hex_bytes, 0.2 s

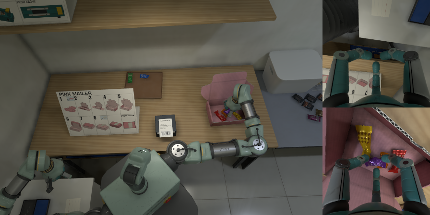R 376 1151 636, -1 100 9, -99 1 -13, 35, tips 0 -28 147, 22 10 146, -21 12 146. L -518 1031 234, 0 100 0, -76 0 -64, 21, tips 0 18 132, 16 -10 133, -16 -9 133. Base. Camera 1192, -3 86 50, 100 4 0

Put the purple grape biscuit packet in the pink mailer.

81E8146718008008007FD8007EB7FF8118227FC7E28137FF800800800800800800DB0800800800800800800800800800800800800
